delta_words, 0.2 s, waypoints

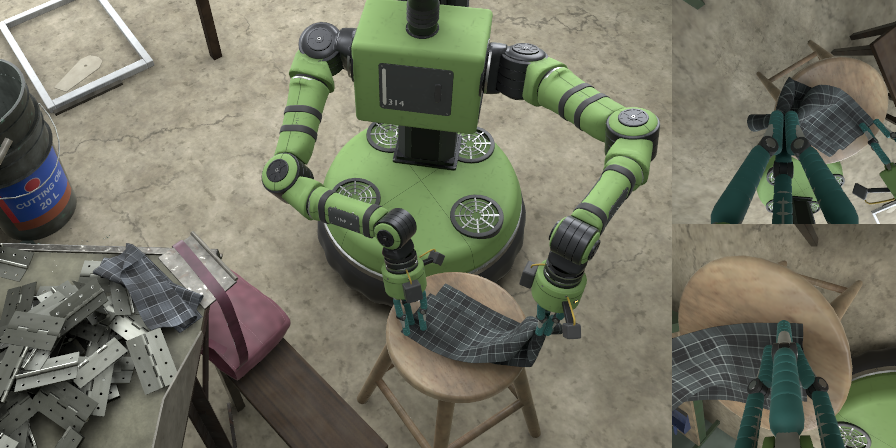R 61 1404 756, 13 91 -40, -96 22 18, 27. L 292 1273 669, -9 98 -17, -85 -17 -50, 4. Camera 1872, -6 81 58, 100 7 0

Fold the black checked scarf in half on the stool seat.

R right 7 down 1 away 13 tipaway 0 close 1 L right 0 close 3
